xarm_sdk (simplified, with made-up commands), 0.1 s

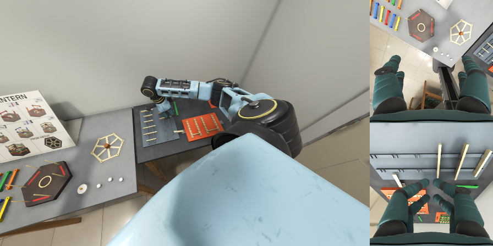R 458 -311 865, -18 -26 -95, 85 -52 -2, 6, tips 19 -11 131, 19 11 131, -19 11 131, -19 -11 131. L 534 249 1180, 0 0 -100, 0 -100 0, 112, tips 19 66 131, 19 -66 131, -19 -66 131, -19 66 131. Base. Head -47 57. Camera 103 -51 1430, 38 -40 -84, -73 -69 0
right.set_servo_cartesian([458.2, -311.5, 865.4, -178.8, 18.2, 59.1])
right.set_gripper_position(44)
right.move_thumb(18.5, -11.1, 130.8)
right.move_index(18.6, 10.8, 130.8)
right.move_middle(-18.6, 11.0, 130.9)
right.move_ring(-18.6, -10.8, 131.1)
left.set_servo_cartesian([533.8, 249.5, 1179.7, -180.0, 0.1, 0.0])
left.set_gripper_position(850)
left.move_thumb(18.6, 66.1, 131.0)
left.move_index(18.6, -66.1, 131.0)
left.move_middle(-18.6, -66.1, 131.0)
left.move_ring(-18.6, 66.1, 131.0)
base.move(0.0, 0.0, 0.0)
head.move(-46.7, 56.5)

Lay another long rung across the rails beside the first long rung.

right.set_servo_cartesian([478.0, -306.4, 852.6, -179.9, 18.0, 59.1])
right.set_gripper_position(45)
right.move_index(18.6, 10.9, 130.6)
right.move_middle(-18.6, 10.2, 130.7)
right.move_ring(-18.6, -10.4, 131.0)
left.set_servo_cartesian([533.5, 249.4, 1179.8, -180.0, 0.1, 0.0])
base.move(0.0, -0.1, 0.0)
head.move(-46.6, 56.5)
